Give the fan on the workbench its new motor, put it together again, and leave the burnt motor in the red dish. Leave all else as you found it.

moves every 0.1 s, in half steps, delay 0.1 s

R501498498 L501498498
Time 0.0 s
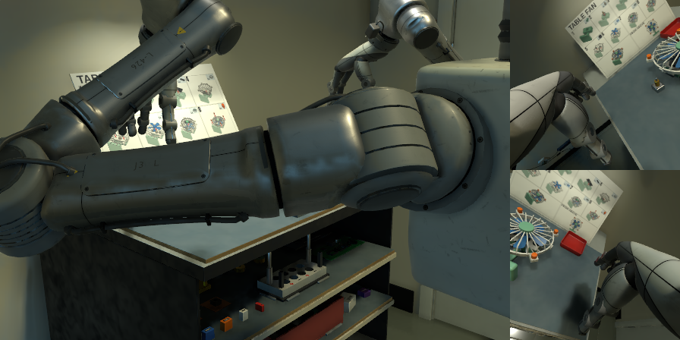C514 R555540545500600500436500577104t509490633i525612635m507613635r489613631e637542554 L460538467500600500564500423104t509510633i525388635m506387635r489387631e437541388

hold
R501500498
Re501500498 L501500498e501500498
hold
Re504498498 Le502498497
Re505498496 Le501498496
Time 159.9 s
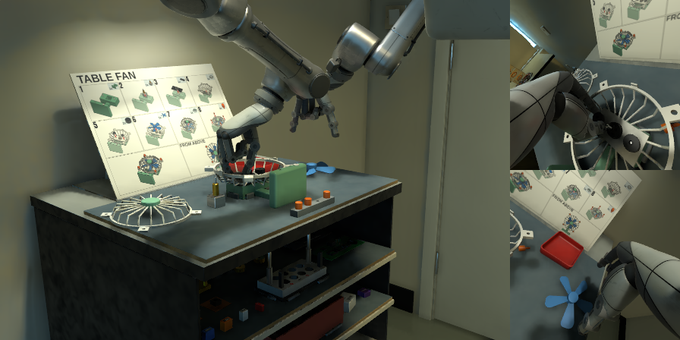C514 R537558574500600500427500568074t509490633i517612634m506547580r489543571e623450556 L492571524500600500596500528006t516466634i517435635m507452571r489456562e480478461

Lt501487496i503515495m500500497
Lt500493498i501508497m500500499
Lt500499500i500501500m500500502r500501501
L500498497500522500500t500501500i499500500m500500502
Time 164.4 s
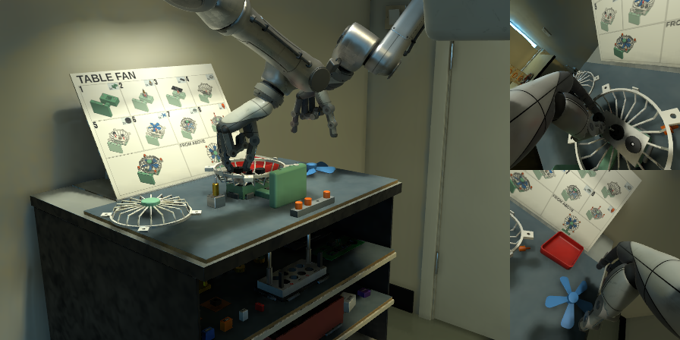C514 R537558574500600500427500568064t510496634i517605635m506547580r489543571e623449556 L492566524500600500596500527007t516467634i517435635m507452568r489453560e479475462

R481490473500520500500t502511500i500490500 L489460461500532500500t500488496
R476492469501528498500t502511500i500489500 L482478438500550500500t500488497
R468496460501534498500t502511500i500490500 L478492420500564500500t500488497e425458437
R458498447501538498500t502511500i500489500e425512493 L477498412500574500500t500488497e423456426
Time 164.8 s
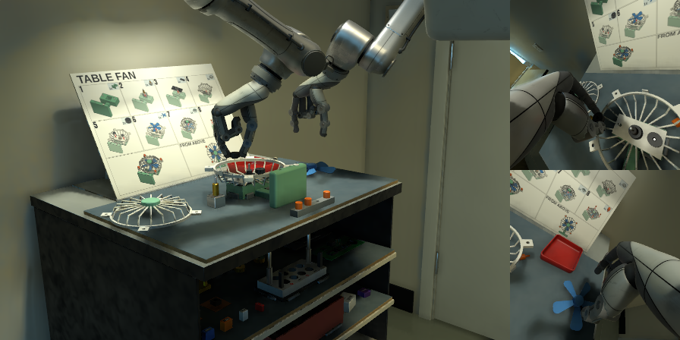C514 R533557570500600499437500578043t512510634i517591635m506547580r489543571e618449556 L490558517500600501600500504007t516467634i517435635m507452568r489453560e468466455

R447498431501542498500t502509500i500489500e407516486 L480498409498580499500t500488497e423458413
R434496419503544500500t501508500i499489500e390520478 L479500406498584499500t500488496e428462404
R430498413501544498500t501507501i499495500e385524469 L478506407498582499500t500487496
R430498413501544498500t501507501i500495500e384528461 L478512410498580499500t500487496e436492377
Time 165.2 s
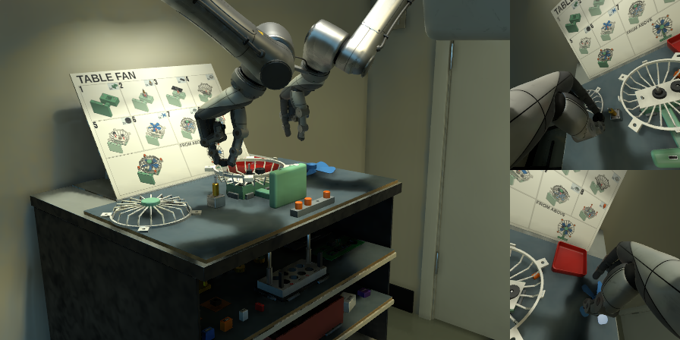C514 R522557557499600500463500593024t514522634i517578636m506547580r489543571e600452553 L485558498499600501586501449007t516467634i517436635m507452568r489453560e452457437

R439498425501544498500t500500499i501494499e396528458 L482532425500574497500t500488497e447526376
R452500441501540498500t500505498i501488498m500501498r500500498e415528460 L489562449500566497500t500488497e465552398
R465500457501536498500t500501500i500499500m500501501r500500501e433522463 L494578472501552498500t500488497e484566429
R474502465500532500500t501506500i500498500m501500500r500500499 L497578490501532498500t500487497
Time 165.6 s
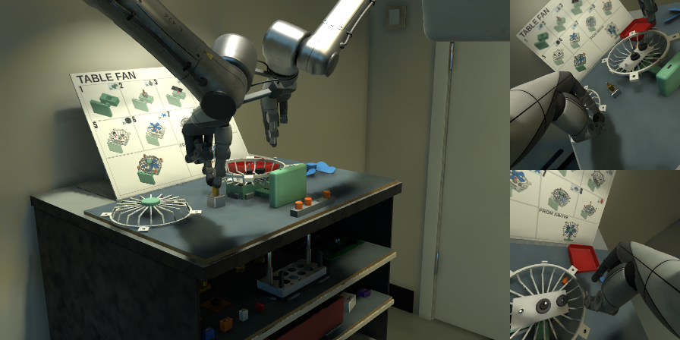C514 R509557542500600500494500600015t515527633i517570635m506547579r489543571e580458546 L482565483500600500547500412007t516467634i517436635m507452568r489453560e441460415

R481508475500524500500t501510499i501495499m500500498r500500497 L500564497501516498500t500487496
R491520485500514500500t500500501i499502500m500500501r500500501 L502544501t500487496
R498522493t499497501r500500502 L503526500t500488496
L503510500t500488497
